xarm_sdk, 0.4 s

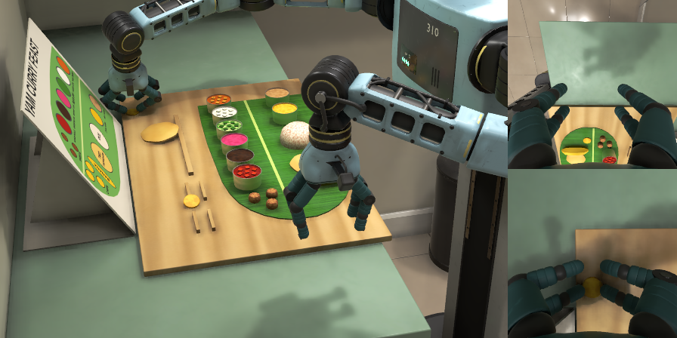R 582 -439 13, -6 -34 -94, -99 17 0, 17, tips 19 -17 109, 19 17 109, -19 18 109, -19 -17 109. L 449 289 129, 0 0 -100, 99 -17 0, 69, tips 18 43 131, 19 -43 131, -19 -43 131, -19 42 131. Base. Camera 911 1238 843, -29 -81 -51, -93 36 -3
right.set_servo_cartesian([581.9, -439.2, 13.4, -180.0, -20.1, -99.9])
right.set_gripper_position(133)
right.move_thumb(18.5, -17.1, 108.5)
right.move_index(18.6, 16.5, 108.8)
right.move_middle(-18.6, 17.5, 108.7)
right.move_ring(-18.6, -17.4, 108.7)
left.set_servo_cartesian([449.0, 289.4, 129.5, 179.8, -0.3, 80.2])
left.set_gripper_position(527)
left.move_thumb(18.2, 42.8, 131.2)
left.move_index(18.6, -42.7, 131.4)
left.move_middle(-18.6, -42.8, 131.0)
left.move_ring(-18.6, 42.3, 130.9)
base.move(0.0, 0.0, 0.0)

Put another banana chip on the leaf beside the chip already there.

right.set_servo_cartesian([581.0, -436.4, 25.8, -180.0, -20.1, -99.9])
right.set_gripper_position(108)
right.move_thumb(18.5, -14.4, 108.0)
right.move_index(18.6, 15.6, 107.4)
right.move_middle(-18.6, 13.1, 107.5)
right.move_ring(-18.6, -14.4, 107.3)
left.set_servo_cartesian([449.3, 289.3, 129.3, 179.8, -0.4, 80.2])
left.set_gripper_position(529)
left.move_index(18.6, -43.0, 131.3)
left.move_middle(-18.6, -43.3, 130.9)
left.move_ring(-18.6, 43.3, 130.8)
base.move(-0.1, 0.0, 0.0)
